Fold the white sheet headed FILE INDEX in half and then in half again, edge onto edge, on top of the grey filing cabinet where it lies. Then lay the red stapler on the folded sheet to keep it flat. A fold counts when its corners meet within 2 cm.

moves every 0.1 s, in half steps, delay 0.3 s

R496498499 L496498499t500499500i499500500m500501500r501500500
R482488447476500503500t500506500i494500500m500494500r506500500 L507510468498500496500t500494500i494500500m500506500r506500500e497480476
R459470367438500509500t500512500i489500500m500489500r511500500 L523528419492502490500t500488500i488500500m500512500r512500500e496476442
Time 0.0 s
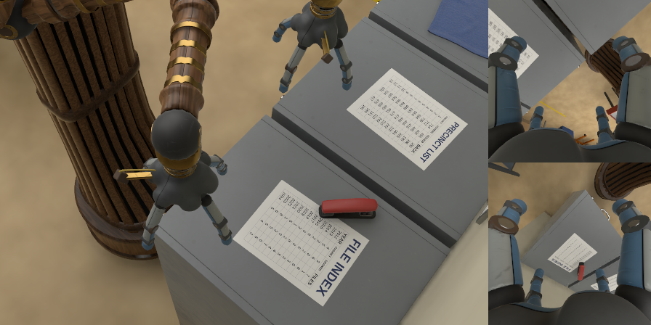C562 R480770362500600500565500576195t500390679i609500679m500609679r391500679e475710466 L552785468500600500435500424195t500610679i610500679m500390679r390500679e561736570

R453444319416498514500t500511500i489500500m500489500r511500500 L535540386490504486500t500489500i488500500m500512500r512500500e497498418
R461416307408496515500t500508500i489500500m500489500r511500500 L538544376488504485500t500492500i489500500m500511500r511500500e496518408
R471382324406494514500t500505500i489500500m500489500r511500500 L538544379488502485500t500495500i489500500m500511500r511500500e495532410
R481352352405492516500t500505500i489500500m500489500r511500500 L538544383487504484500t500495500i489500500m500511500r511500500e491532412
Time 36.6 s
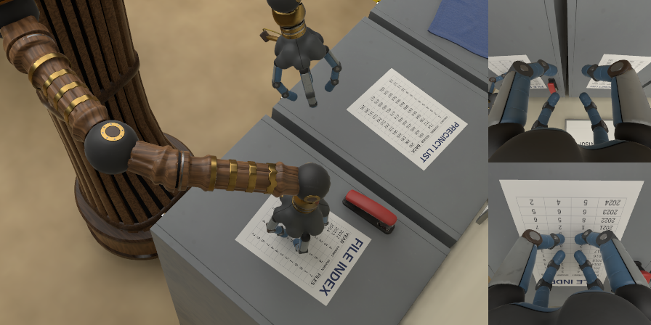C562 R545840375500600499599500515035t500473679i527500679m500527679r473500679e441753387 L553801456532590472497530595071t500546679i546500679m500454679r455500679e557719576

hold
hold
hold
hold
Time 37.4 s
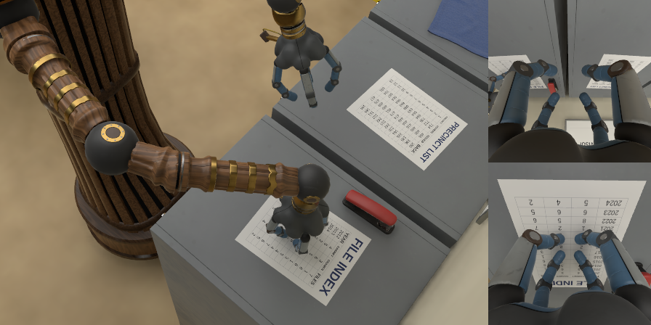C562 R544841375500600499599500515035t500473679i527500679m500527679r473500679e441754387 L553801456532590472497530595071t500546679i546500679m500454679r455500679e557719576

R474510517501498498500
R459510528500496500500t500499501i500499501
R446510538502494501500t500498501
R437510544502490501500
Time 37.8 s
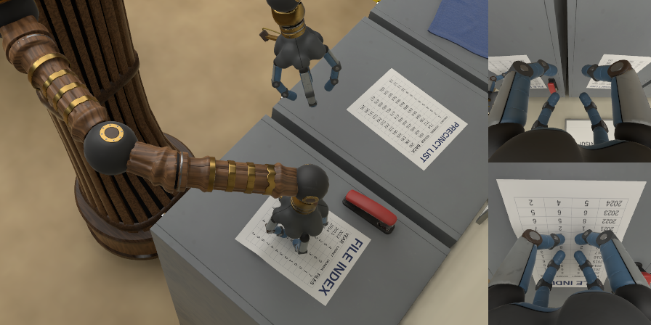C562 R544841375501600500599500515034t500474678i527501678m499528679r473500679e440754386 L553801457532590472497530595071t500546679i546500679m500454679r455500679e557719576

R429508549502488501500t500497501i501498501m502499500
R427508552502484501500i502498501
R428508550502482501500
R429508551502480501500t500497502i503498502
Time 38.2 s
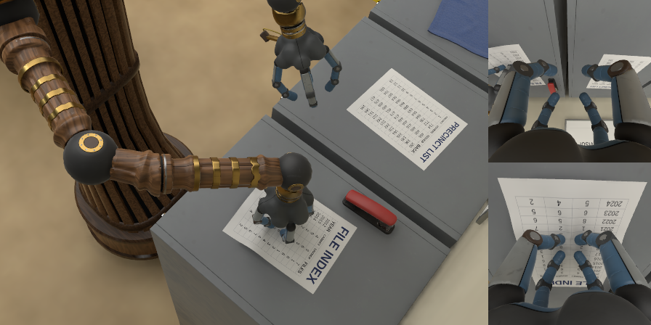C562 R534841383501600499598499520034t500474678i526501678m499528679r473500679e430752380 L554801457532590472497530595071t500546679i546500679m500454679r455500679e557719576

R429508551502478501500
R429508551502476501500t500496502i504497502r500499500
R431508550501476503500m499500500
R436508546502476504500
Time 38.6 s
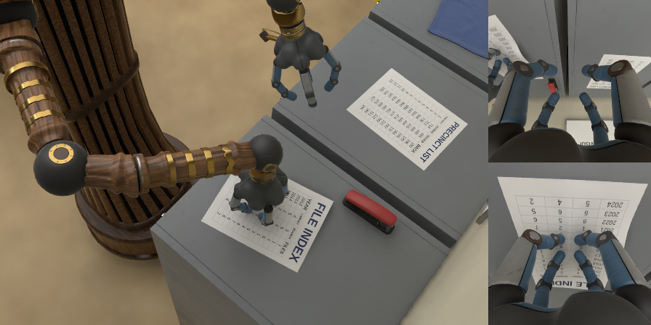C562 R520841394502600499595499533033t500474678i526501678m501527679r472500679e417752373 L553801456532590472497530595071t500546679i546500679m500454679r455500679e557719576

R443508541503478502500t500496502i505497502
R454508532502484501500i505498502r500501500
R467508524502488501500i505498502
R479508513502492501500i505498502
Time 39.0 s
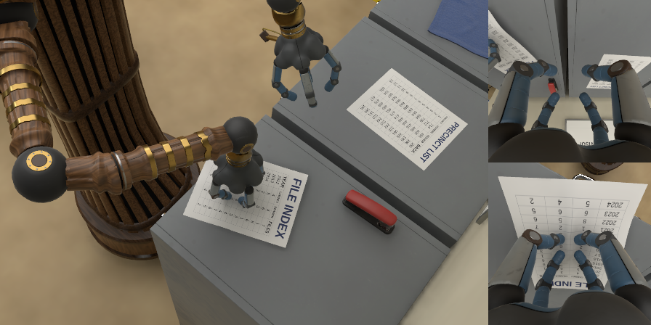C562 R506841404501600499587500549034t500473679i526500678m500527679r473499679e408752370 L553801456532590472497530595071t500546679i546500679m500454679r455500679e557719576

hold
R493508503
hold
Rm500501500
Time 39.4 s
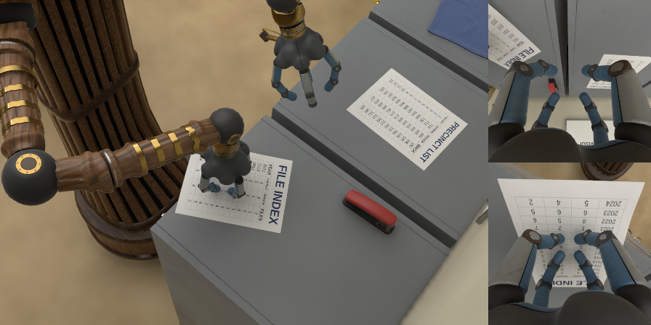C562 R499841409500600500582500558035t500473679i527500679m500527679r473500679e405752369 L553801456532590472497530595071t500546679i546500679m500454679r455500679e557719576

R497496501i505499502
R494488501
R501470496t500500501i501500500
R513440485t500502499i497501499
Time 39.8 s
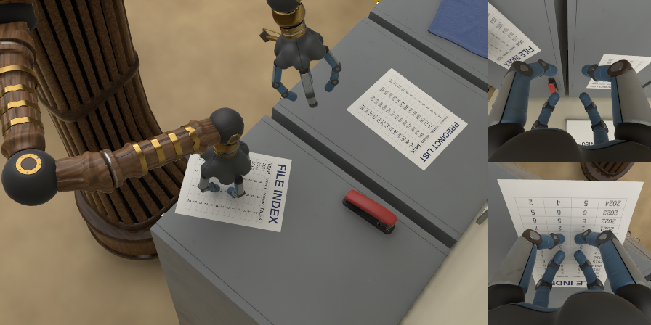C562 R499841409500600500582500558035t500472679i528499679m500527679r473500679e405752369 L553801456532590472497530595071t500546679i546500679m500454679r455500679e557719576

R517436482e511470505
R510466492t500502499i497501499e509482504
R503490499
hold
